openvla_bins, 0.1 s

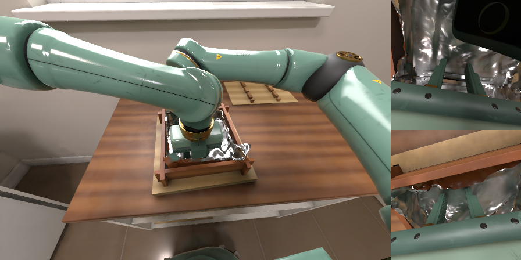R -16 -10 442, 0 64 77, 99 -11 9, 36. L 2 78 371, 0 64 77, 99 -11 9, 36. Base. Head -10 50. Camera 373, 0 -64 -77

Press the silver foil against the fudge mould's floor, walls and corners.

127 125 132 128 128 128 84 128 132 127 128 128 128 83 128 128 128 128 128
